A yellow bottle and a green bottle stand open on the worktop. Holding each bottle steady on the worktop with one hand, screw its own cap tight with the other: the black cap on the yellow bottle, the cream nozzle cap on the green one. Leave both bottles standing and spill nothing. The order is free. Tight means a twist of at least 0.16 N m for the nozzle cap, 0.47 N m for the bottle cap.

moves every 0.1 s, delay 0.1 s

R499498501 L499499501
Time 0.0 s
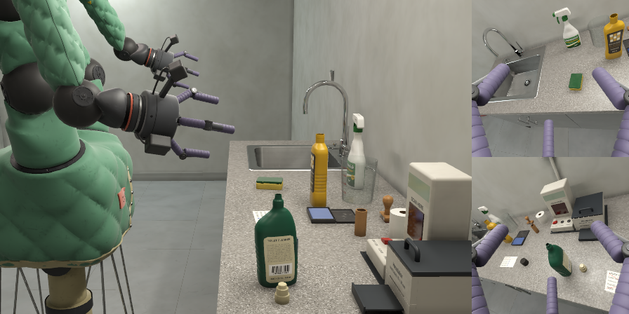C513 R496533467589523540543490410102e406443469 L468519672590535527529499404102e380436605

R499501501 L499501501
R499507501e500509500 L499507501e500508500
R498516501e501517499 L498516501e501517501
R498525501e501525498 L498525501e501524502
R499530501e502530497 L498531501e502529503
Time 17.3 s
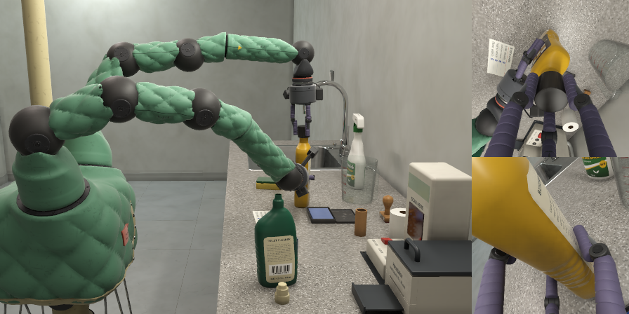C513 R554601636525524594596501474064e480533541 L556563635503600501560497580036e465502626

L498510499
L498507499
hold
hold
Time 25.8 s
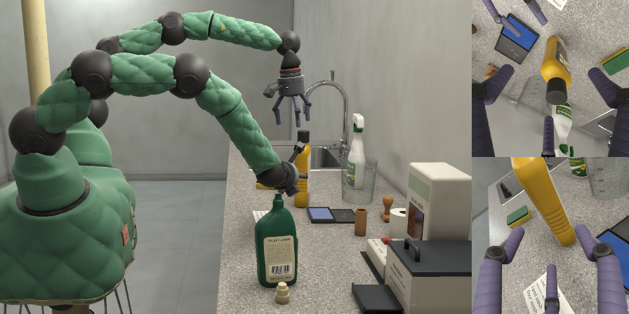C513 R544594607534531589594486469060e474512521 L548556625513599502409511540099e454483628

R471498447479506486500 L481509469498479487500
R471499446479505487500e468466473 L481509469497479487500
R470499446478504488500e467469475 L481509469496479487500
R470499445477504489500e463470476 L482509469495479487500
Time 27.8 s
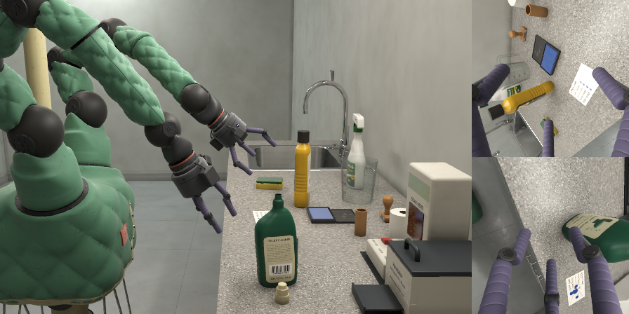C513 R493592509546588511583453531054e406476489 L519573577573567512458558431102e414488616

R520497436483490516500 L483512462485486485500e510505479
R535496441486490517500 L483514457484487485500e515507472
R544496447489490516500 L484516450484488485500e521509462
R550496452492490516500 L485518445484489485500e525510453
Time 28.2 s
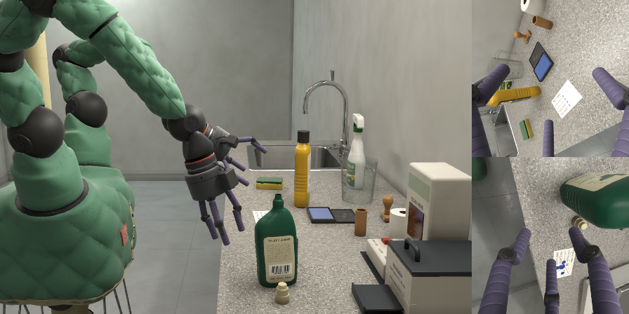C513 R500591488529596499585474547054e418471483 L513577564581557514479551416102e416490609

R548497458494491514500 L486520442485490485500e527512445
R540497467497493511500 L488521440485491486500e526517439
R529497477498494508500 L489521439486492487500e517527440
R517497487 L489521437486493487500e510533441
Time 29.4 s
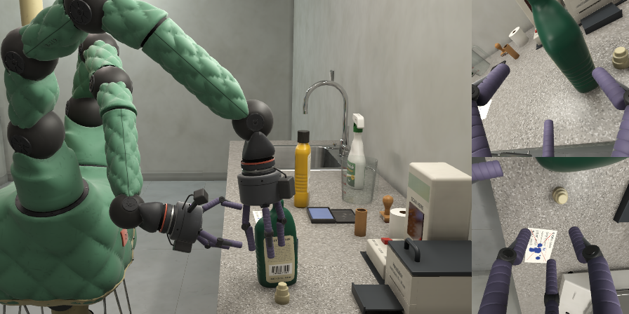C513 R518591472512599495581493558054e440478478 L503599504595527517515507401102e425520556

L497503487496500497500
hold
hold
hold
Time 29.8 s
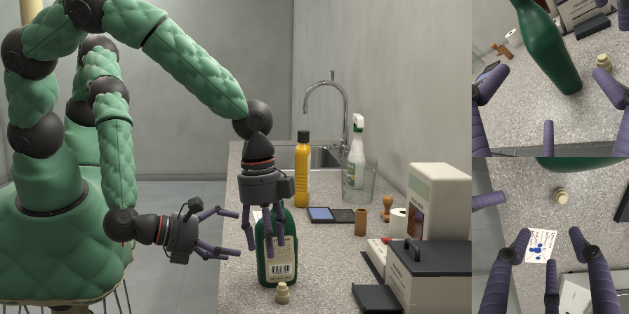C513 R518591472512599495581493558054e439478478 L502600499596524516516502401102e424526551

hold
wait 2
R499498502 L500498503
R499498503
hold
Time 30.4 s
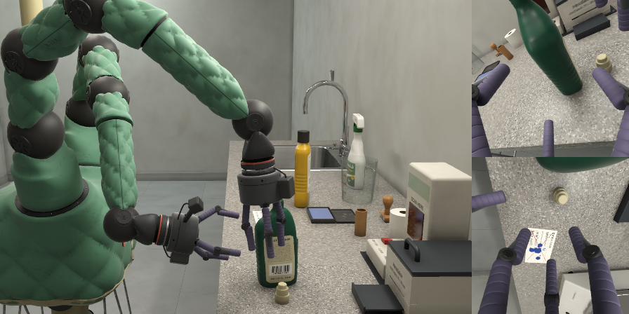C513 R518591472512599495581493558054e440478478 L502601499596524516516502401102e424526551

hold
hold
L510501503
L522505505
R499498501 L537509508
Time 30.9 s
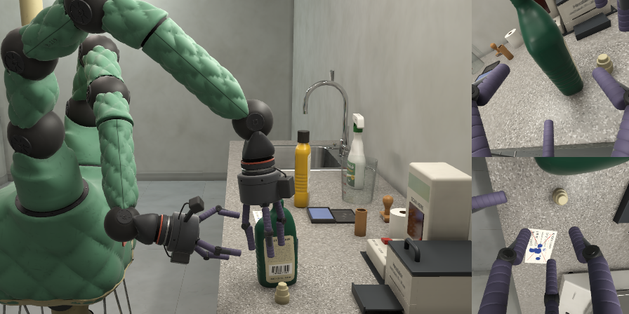C513 R518591473512599495581493558054e440478478 L503601500596524516516502401102e424526551

L545511510
L545510510500500500500
L539508509
L530505507
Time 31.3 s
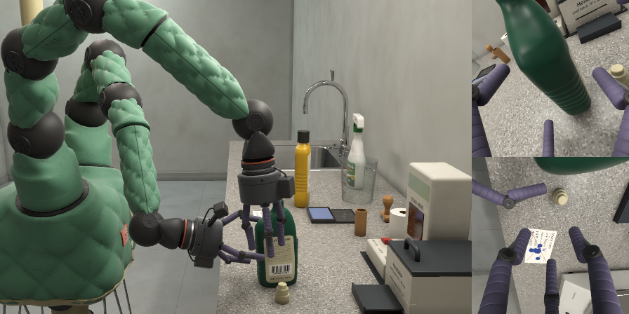C513 R518591473512599495581493558054e440478478 L517604502596524516516502401102e432531552

L521503505
L512502504
hold
hold
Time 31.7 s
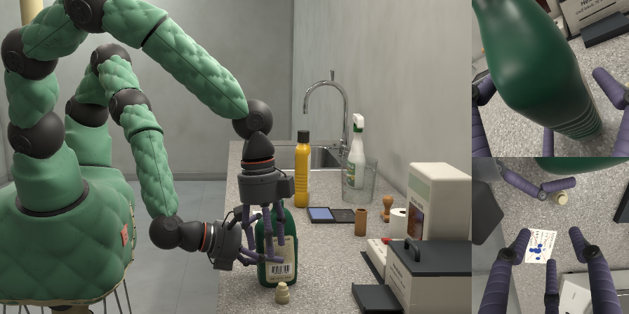C513 R518591473512599495581493558054e439478478 L525606504596524516516502401102e437534553

L499498501500500500460
L499498501500500500460
L499498501500500500460
hold
hold
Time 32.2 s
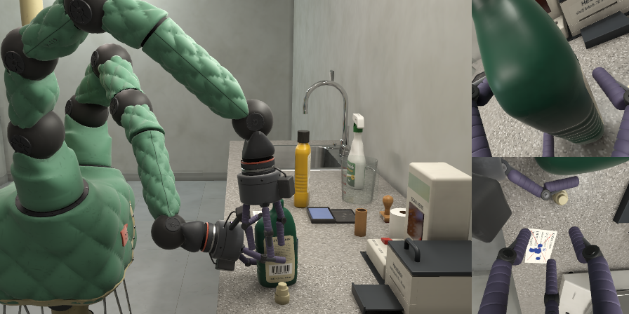C513 R518591473512599495581493558054e439478478 L526607504596524516516502401101e437534553

L498498501500500500468
hold
hold
hold
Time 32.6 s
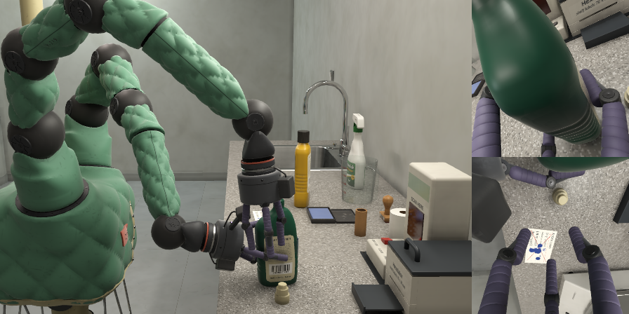C513 R518591473512599495581493558054e439478478 L526606504596524516516502401075e437534553

L498495502
L498491504
L495488511
L493485519
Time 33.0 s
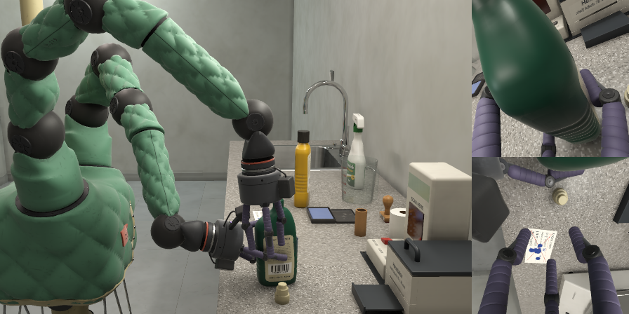C513 R518591473512599495581493558054e439478478 L525606504596525516516503401075e437533553

L489488532
L485492543
R500501503499496500500 L482495550e500477526
R502505505498491500500 L481497552e504474524
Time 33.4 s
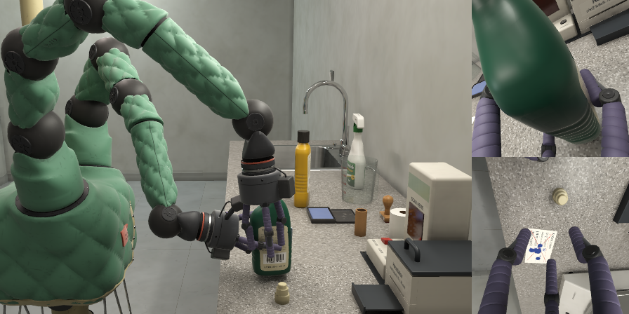C513 R518591473512599495581493558054e439478478 L523603512596525516516502401075e436527559

R504510507498484501500 L482499550e510474518
R506514509497480501500 L484501546e509481517
R507515509497477501500 L488504533e507489512
R507516510497476500500 L492506521
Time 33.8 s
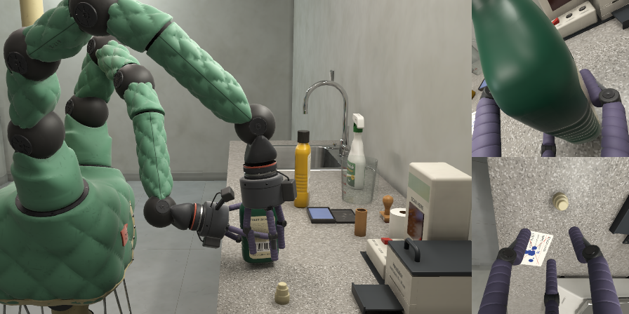C513 R519594474512599495572495569054e442480478 L517604528596524516515502401075e437518567

R508515510497476500500 L495506510
R507516510497476500500 L497505505
R507516511496476500500 L498503503
R507516511497477500500
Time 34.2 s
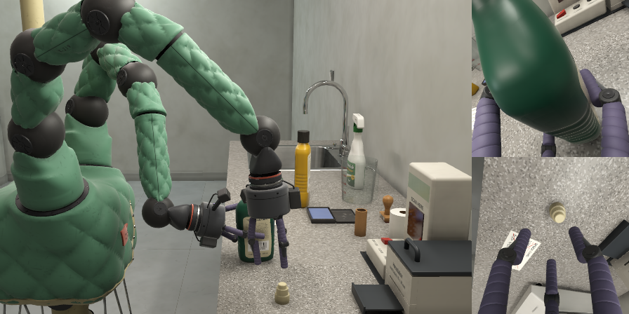C513 R522600477512599495551498586054e447483479 L515606533596524516516503401075e438519569

R506513510497480501500
R504510507498485500500
R502506504498490500500
hold
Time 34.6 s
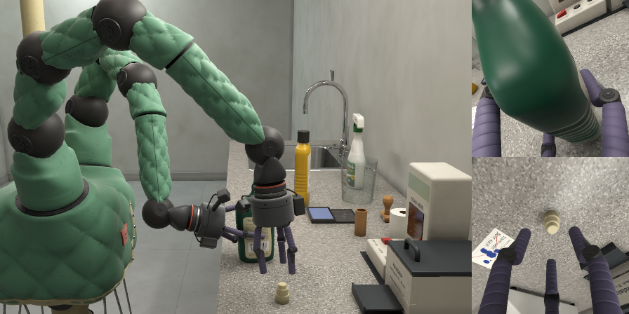C513 R524605480513599495529501596054e451486480 L515606534596524516516502401075e438519569

hold
R499498502500500500500
hold
R499498501
